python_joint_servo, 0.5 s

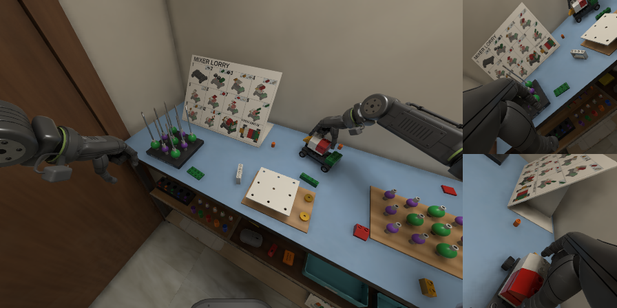R joints 83 56 -86 71 105 -53 -30, 624 -332 94, 1 0 -100, 78 62 1, 54, tips 13 -6 104, 12 85 105, 5 37 60, -9 35 52, -18 34 46. L joints 114 87 -99 138 88 -65 24, 392 249 203, 0 0 -100, -87 50 0, 28, tips 12 -11 104, 12 -68 105, 5 -36 62, -8 -33 55, -18 -32 50. Torso joints 635. Base. Head 0 46. Camera 134 0 526, 70 0 -72, 0 -100 0
right.servo_j([1.443, 0.980, -1.506, 1.240, 1.826, -0.918, -0.531])
right.gripper.move(0.054)
right.move_thumb(0.013, -0.006, 0.104)
right.move_index(0.012, 0.085, 0.105)
right.move_middle(0.005, 0.037, 0.060)
right.move_ring(-0.009, 0.035, 0.052)
right.move_little(-0.018, 0.034, 0.046)
left.servo_j([1.990, 1.522, -1.728, 2.408, 1.529, -1.130, 0.417])
left.gripper.move(0.028)
left.move_thumb(0.012, -0.011, 0.104)
left.move_index(0.012, -0.068, 0.105)
left.move_middle(0.005, -0.036, 0.062)
left.move_ring(-0.008, -0.033, 0.055)
left.move_little(-0.018, -0.032, 0.050)
torso.move(0.635)
base.move(0.000, 0.000, 0.000)
head.move(-0.001, 0.799)

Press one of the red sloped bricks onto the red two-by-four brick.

right.servo_j([1.479, 0.984, -1.495, 1.248, 1.820, -0.961, -0.511])
right.move_index(0.012, 0.084, 0.105)
right.move_middle(0.005, 0.037, 0.062)
right.move_ring(-0.008, 0.034, 0.055)
right.move_little(-0.018, 0.034, 0.048)
left.move_index(0.013, -0.068, 0.105)
left.move_ring(-0.009, -0.033, 0.055)
left.move_little(-0.018, -0.032, 0.049)
